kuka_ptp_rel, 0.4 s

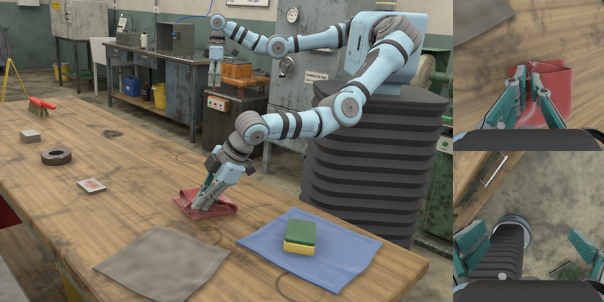R joints 70 0 45 0 -115 0, 553 -212 208, 0 0 -100, 0 -100 0, 120. L joints 38 34 46 44 -66 5, 536 462 38, 48 -9 -87, 45 -83 33, 7. Torso joints 420. Camera 462 1321 484, 2 -94 -34, -100 -4 5

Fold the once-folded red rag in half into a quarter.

R: PTP_REL {A1 0.02, A2 0.00, A3 -0.05, A4 0.00, A5 0.03, A6 0.00}
L: PTP_REL {A1 1.17, A2 -3.61, A3 3.36, A4 -16.61, A5 -4.16, A6 8.70}
L: GRIP(30.8)
